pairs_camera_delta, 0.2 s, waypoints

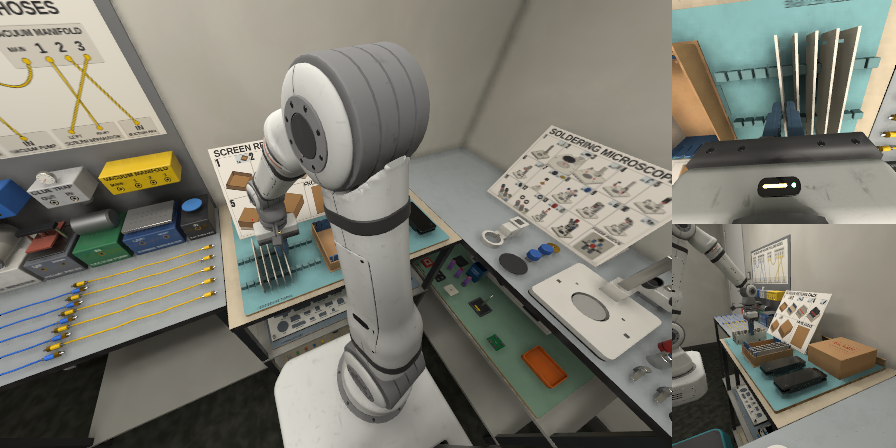R -161 80 678, 0 69 72, -92 28 -27, 8. Base. Head -23 46. Camera 612, 0 -69 -72

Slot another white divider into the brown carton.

position x=+0 y=+0 z=+1 rotation rx=+0.1 ry=+0.0 rz=+0.0 grip=+1
